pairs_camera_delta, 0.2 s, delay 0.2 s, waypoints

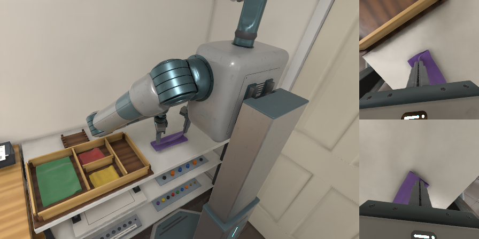R 38 76 1335, -21 79 58, 84 45 -31, 3. L -134 134 1216, -13 78 62, -23 -63 74, 3. Base. Camera 855, 12 -82 -56

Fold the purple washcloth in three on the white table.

R: position x=-11 y=-21 z=+6 rotation rx=-3.5 ry=+9.4 rz=+1.7 grip=-3 | L: position x=-12 y=-23 z=+4 rotation rx=-2.6 ry=-7.9 rz=-6.2 grip=-3 | base forward=+0 left=+0 turn_left=+0.0
